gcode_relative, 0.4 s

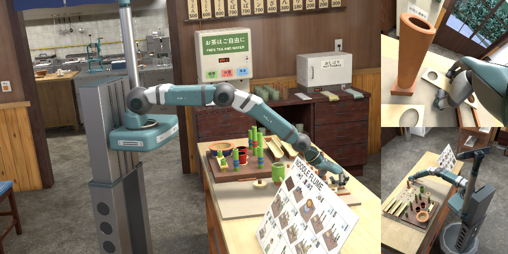R 791 202 13, 2 18 -98, 100 1 2, 25, tips 16 19 106, 16 74 108, 7 44 74. Base. Camera 880 -1406 736, -38 88 -27, 92 37 -8

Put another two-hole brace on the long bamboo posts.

G91 G1 X-0.8 Y0.6 Z-0.2 A-0.6 B-0.2 C1.1 S20.0
M100 (thumb) 0.5 1.7 -0.5
M100 (index) 1.2 -4.9 0.1
